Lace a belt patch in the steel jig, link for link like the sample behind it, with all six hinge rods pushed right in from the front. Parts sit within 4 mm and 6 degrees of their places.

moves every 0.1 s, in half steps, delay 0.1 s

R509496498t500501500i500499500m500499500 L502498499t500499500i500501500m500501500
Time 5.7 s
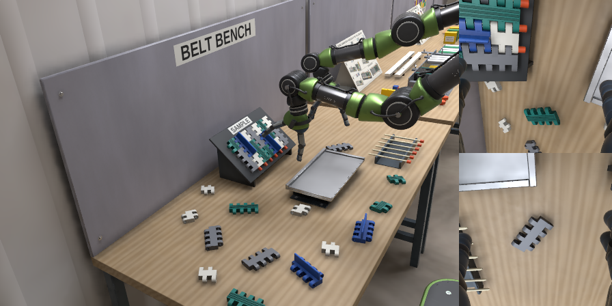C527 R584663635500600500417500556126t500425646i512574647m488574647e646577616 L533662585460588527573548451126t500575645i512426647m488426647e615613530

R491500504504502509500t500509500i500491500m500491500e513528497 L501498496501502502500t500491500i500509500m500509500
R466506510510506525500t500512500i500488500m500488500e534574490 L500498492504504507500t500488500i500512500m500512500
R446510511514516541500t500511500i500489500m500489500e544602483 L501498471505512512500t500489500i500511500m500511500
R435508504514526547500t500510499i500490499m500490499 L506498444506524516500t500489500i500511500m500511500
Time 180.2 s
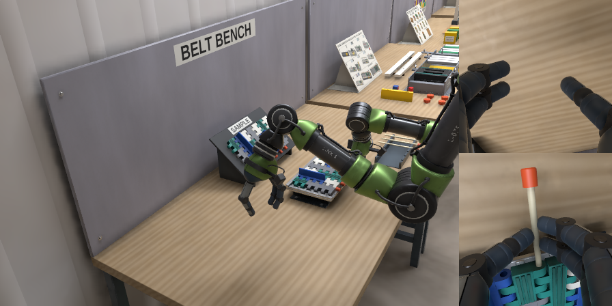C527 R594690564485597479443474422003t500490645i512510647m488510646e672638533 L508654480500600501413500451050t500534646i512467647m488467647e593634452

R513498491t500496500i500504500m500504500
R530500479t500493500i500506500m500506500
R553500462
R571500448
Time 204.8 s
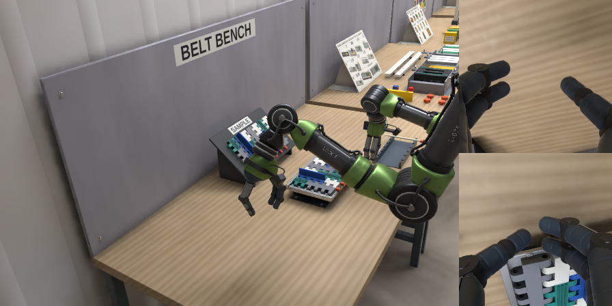C527 R617684592487597481443477421009t500487643i512512645m488513645e678638532 L508654480500600501413500451050t500534646i512467647m488467647e593634452

R617496615512500493500i500502501
R618498618513500491500
R618500618513498491500
R618500618513498491500
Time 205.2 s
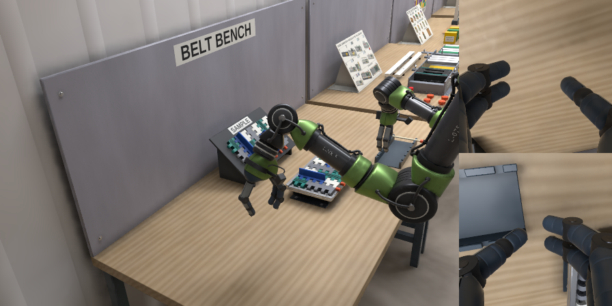C527 R635683611491599487442484420016t500483645i512516647m488516647e678638533 L508654480500600501413500451050t500534646i512467647m488467647e593634452

R618500618513500491500
R618500618515500491500
R616502617515500491500
R608514609513500491500
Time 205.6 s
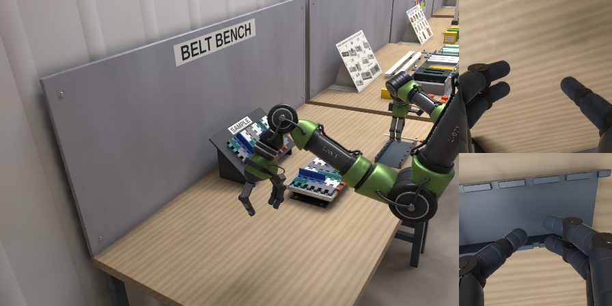C527 R653683630495600493442491419016t500483645i512516647m488516647e676638540 L508654480500600501413500451050t500534646i512467647m488467647e593634452

R595526595510500492500
R569532570510500494500
R545532543
R522522520
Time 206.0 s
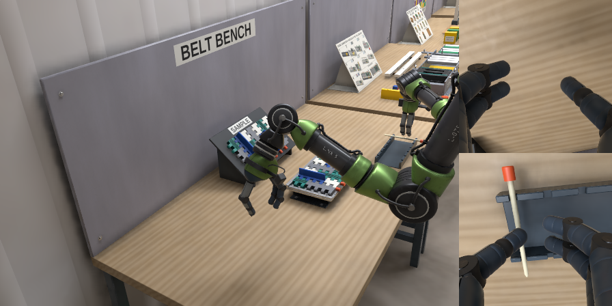C527 R669687647499600498442498419016t500483645i512516647m488516647e676636549 L508654480500600501413500451050t500534646i512467647m488467647e593634452

hold
hold
hold
hold
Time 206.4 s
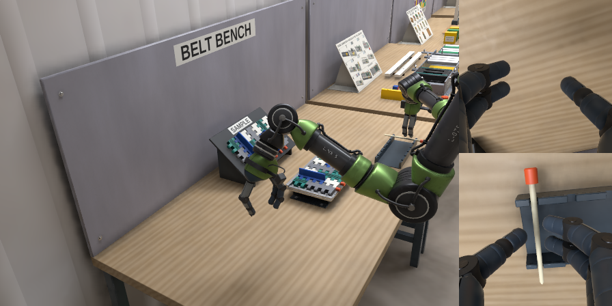C527 R672690649499600500442500418016t500483645i512516647m488516647e677636550 L508654480500600501413500451050t500534646i512467647m488467647e593634452

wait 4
R499502498
R499506498501500498500
R499514496
R501522496
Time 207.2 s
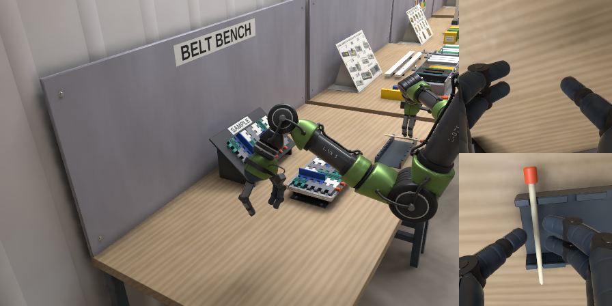C527 R672690649500600500442500418016t500483645i512516647m488516647e677636550 L508654480500600501413500451050t500534646i512467647m488467647e593634452

R501524496
R502522499t500504500i500496500m500496500
R502518499t500505500i500495500m500495500
R502512499i500495500m500495500
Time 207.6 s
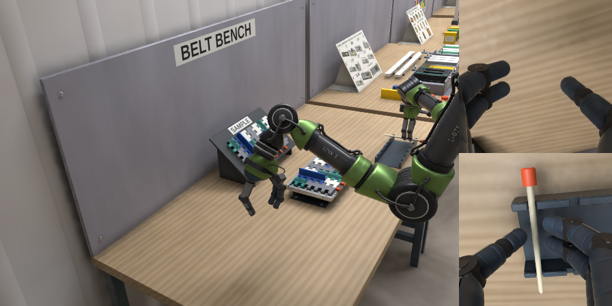C527 R672693649500600500442500418016t500483645i512516647m488516647e677636549 L508654480500600501413500451050t500534646i512467647m488467647e593634452

Rt500505500i500495500m500495500
Rt500505500i500495500m500495500
Rt500502500i500495500m500494500
Rt500503498i500497498m500497498
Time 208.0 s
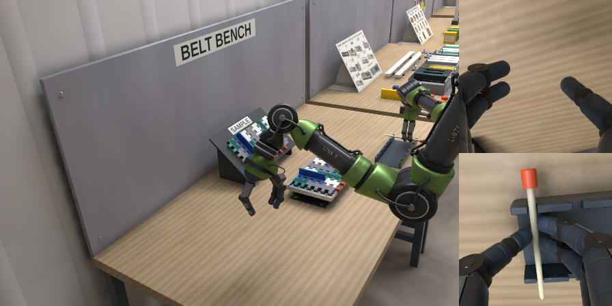C527 R672695649500600500442500418004t500489646i512510647m488510647e677636549 L508654480500600501413500451050t500534646i512467647m488467647e593634452

R501500498t500509495i500493496m500493496
Rt500515492i500489494m500490494
Rt500515493m500488495
Ri500489495
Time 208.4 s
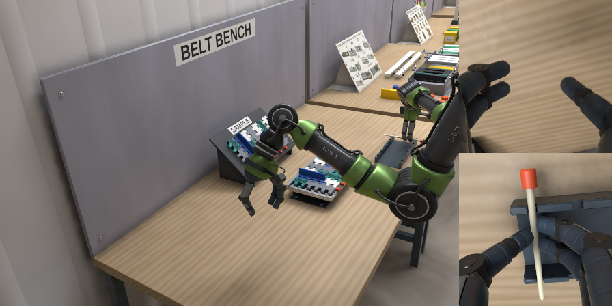C527 R672696649500600500442500418002t500490644i512509646m488509646e677636549 L508654480500600501413500451050t500534646i512467647m488467647e593635452

R501490498
R499480496m500488495
R491456485498500501500
R481432468
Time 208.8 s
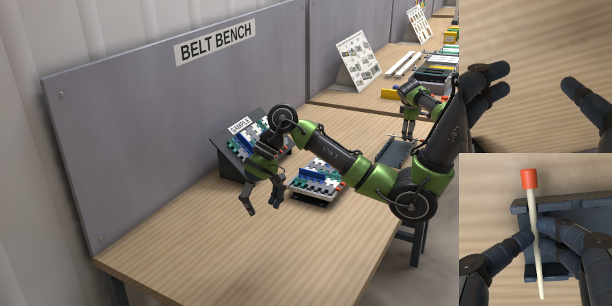C527 R672695649500600500442500418001t500491644i512509646m488509646e677636549 L508654480500600501413500451050t500534646i512467647m488467647e593634452

R463410437495500505500
R444402405492500506500
R428408380490500508500
R420422365487500509500
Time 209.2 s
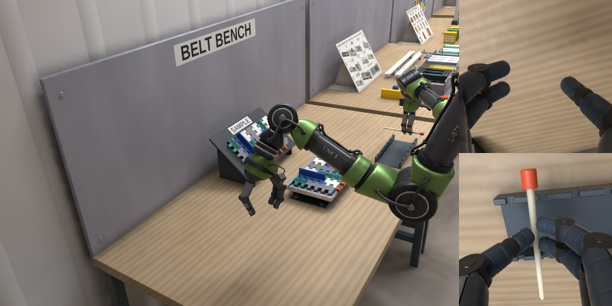C527 R668684643499600499442499418001t500491644i512509646m488509646e677637544 L508654480500600500413500451050t500534646i512467647m488467647e593634452

R415448360485500509500
R413470357485500509500
R413488357485502509500
R415496358485502509500
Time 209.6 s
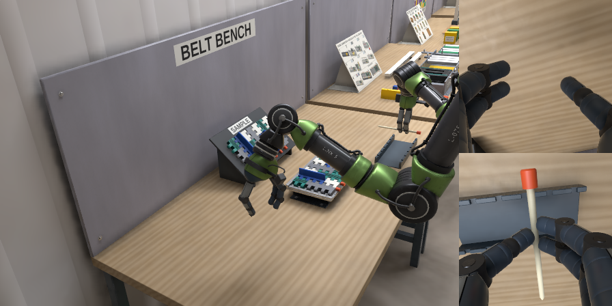C527 R653672619495600492442491419001t500491644i512509646m488509646e679638533 L508654480500600501413500450050t500534646i512467647m488467647e593634452

R415502358485500510500
R417512358485500510500
R420534365487500511500
R425558375487500509500
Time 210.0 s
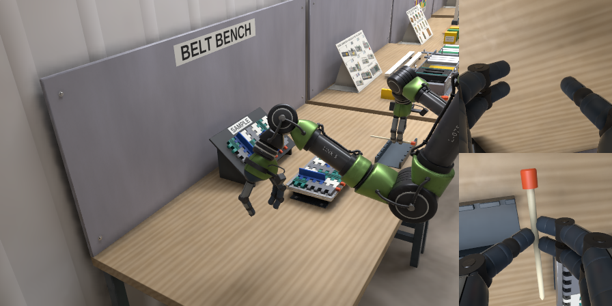C527 R639672596490598485443482420001t500491644i512509646m488509646e684638524 L508654480500600501413500451050t500534646i512467647m488467647e593634452

R441578400490500508500
R461584430
R477572461
R491550481
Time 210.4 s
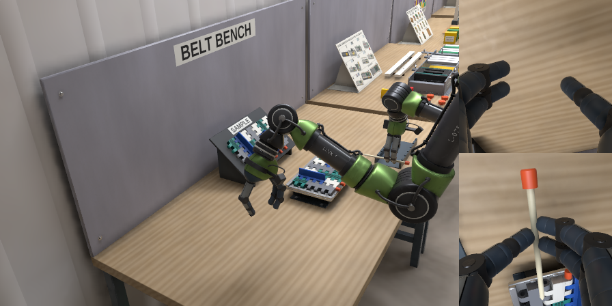C527 R628683579486597480443476421001t500491644i512509646m488509646e691637521 L508654480500600501413500451050t500534646i512467647m488467647e593634452

R498526493
hold
hold
hold
